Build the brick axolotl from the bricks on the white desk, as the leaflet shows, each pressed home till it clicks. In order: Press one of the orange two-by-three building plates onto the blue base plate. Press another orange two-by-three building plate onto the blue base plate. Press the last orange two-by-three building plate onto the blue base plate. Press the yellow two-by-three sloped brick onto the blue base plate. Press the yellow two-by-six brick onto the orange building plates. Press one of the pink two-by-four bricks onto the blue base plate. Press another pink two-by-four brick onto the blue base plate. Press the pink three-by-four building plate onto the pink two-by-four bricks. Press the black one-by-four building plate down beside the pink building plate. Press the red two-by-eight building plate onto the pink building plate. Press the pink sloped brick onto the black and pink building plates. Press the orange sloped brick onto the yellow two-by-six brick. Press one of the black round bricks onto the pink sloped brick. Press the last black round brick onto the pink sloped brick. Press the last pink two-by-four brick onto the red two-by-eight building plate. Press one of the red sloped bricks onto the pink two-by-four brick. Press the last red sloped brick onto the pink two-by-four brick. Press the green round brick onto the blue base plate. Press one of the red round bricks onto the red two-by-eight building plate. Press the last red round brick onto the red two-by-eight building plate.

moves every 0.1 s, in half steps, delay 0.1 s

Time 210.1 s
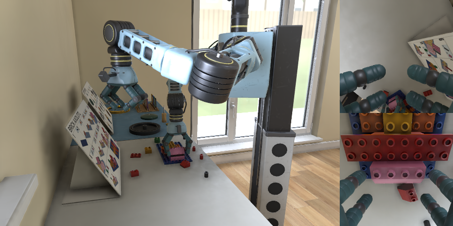C516 R511612506503599487597500523079t518454631i519549631m481544631r481456632e515540586 L470546429499600500410500543022t519519609i519481609m481481609r481519609e528516386

Rm500502500
R502492502
R502478502
R502468502
R502462502
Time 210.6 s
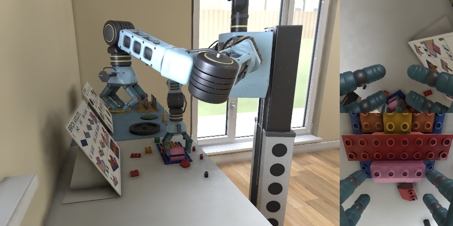C516 R511610506503599487597500523076t518454631i519546631m481546631r481454631e514539586 L470546429499600500410500543022t519519609i519481609m481481609r481519609e528516386

R502468504498500500500t500512500i500488500m500489500r500511500
R505478506496500500500
R505490506496500498500t500512500i500489500m500489500r500511500
R504498504t500512500i500488500m500488500r500511500
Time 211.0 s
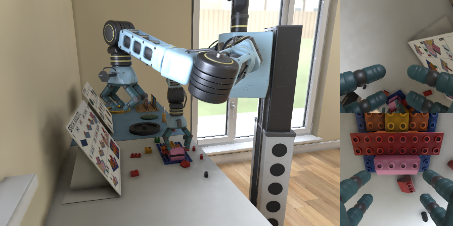C516 R511606507503599486597500523057t518464631i519537631m481537631r481462632e514538588 L470546429500600500410500543022t519519609i519481609m481481609r481519609e528516386

R504504502498500500500t500512500i500488500m500488500r500512500
R502506502t500512500i500488500m500488500r500512500
R502508502t500511500i500487500m500487500r500513500
R502512502t500506500i500494500m500494500r500506500
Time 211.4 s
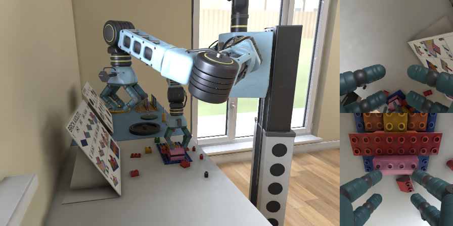C516 R511606507503599485597500523031t518478631i519525631m481525631r481475632e515538589 L470546429499600500410500543022t519519609i519481609m481481609r481519609e528516386

R502514502t500504500i500494500m500494500r500507500
R500518502t500504499i500495498m500495498r500506498
R500520500t500508497i500487496m500487495r500513495
R500522500t500513495i500479492m500481492r500519492e500504496
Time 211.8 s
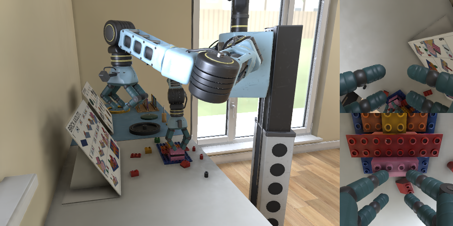C516 R512608507503599485597500523019t518484631i519519630m481517631r481484631e515539588 L470546429499600500410500543022t519519609i519481609m481481609r481519609e528516386

R498526500t500508497i500484495m500488495r500512495
R500524502t500494502i500505503m500507503r500493503
R504524504t500488505
R504528504t500486506i500511505
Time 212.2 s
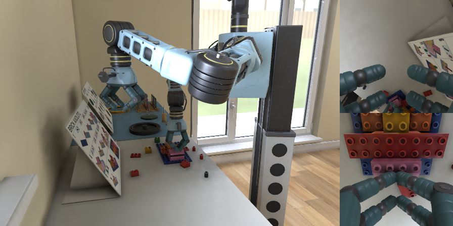C516 R511610506503599486597501523000t519493626i519506626m481510628r481491628e514539587 L470546429500600500410500543022t519519609i519481609m481481609r481519609e528516386

R502530504t500485507i500513506
R500530504t500483507i500515507m500502501
R501518506t500481507i500518507
R499496506t500479508i500520508
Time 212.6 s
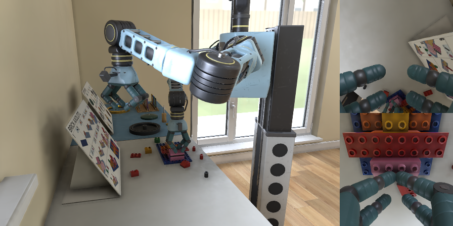C516 R511610506502599486597502523000t519492627i519506627m481516631r481485631e514539587 L471546429499600500410499543022t519519609i519481609m481481609r481519609e528516387

R499484506t500478508i500522508
R497480506t500479506i500520506
R500482504i500514503
R502480502t500498500i500506500
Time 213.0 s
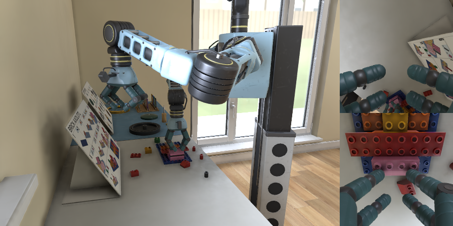C516 R511608507503599486597501523038t518471635i519525634m481516631r481485631e514538588 L470547429500600500410500543022t519519609i519481609m481481609r481519609e528517387

R504480502t500499497i500505497m500511500r500488500
R504480502t500490496i500512496m500523500r500476500
R502484504t500483497i500517497m500528500r500471500
hold
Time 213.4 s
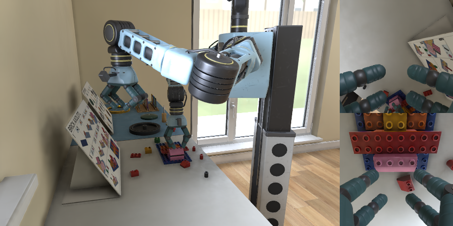C516 R511604507503599485597501523054t518465632i519535632m481529632r481471631e514537589 L470546429499600500410500543022t519519609i519481609m481481609r481519609e528516386

R500494502
Rt500498500
Ri500501500
hold
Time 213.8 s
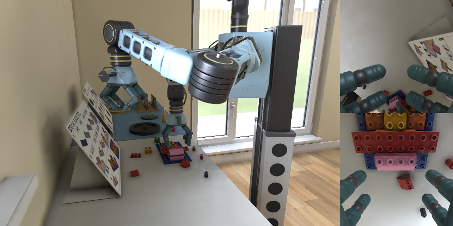C516 R511603507503599485597501523076t518454631i519546631m481545631r481454631e514536589 L470546429499600500410500543022t519519609i519481609m481481609r481519609e528516386

R502500502m500501500 B501500501
B506499508
B517498520
B529496534
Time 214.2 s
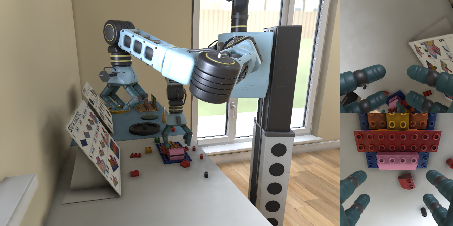C516 R509603506503599485597501526076t518454631i519546631m481546631r481454631e509536588 L470546427499600500408499540022t519519609i519481609m481481609r481519609e528516386

B540495546
B547495555
B551496560
B551496560
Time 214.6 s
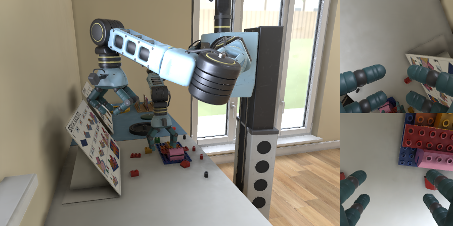C516 R489603498506599486592500540076t518454631i519546631m481546631r481454631e478536579 L463546414500600499403500526022t519519609i519481609m481481609r481519609e528516382

B547495556
B540495549
B531497538
B520498524
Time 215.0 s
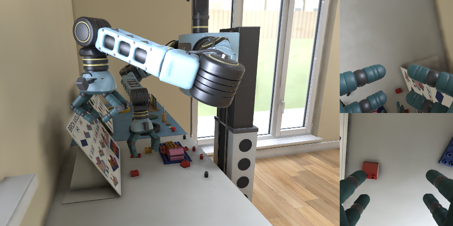C516 R474603487508599487585500553076t518454631i519546631m481546631r481454631e451536566 L460546400500600499401500511022t519519609i519481609m481481609r481519609e529516378

B509499510
hold
hold
hold
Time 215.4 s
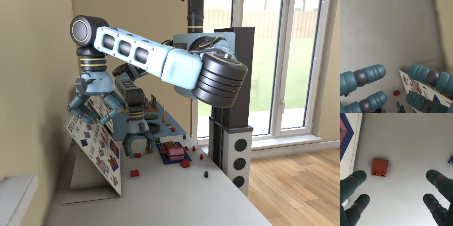C516 R473603486508599487584501555076t518454631i519546631m481546631r481454631e447536564 L461546398499600499400499509022t519519609i519481609m481481609r481519609e529516378

hold
hold
hold
hold
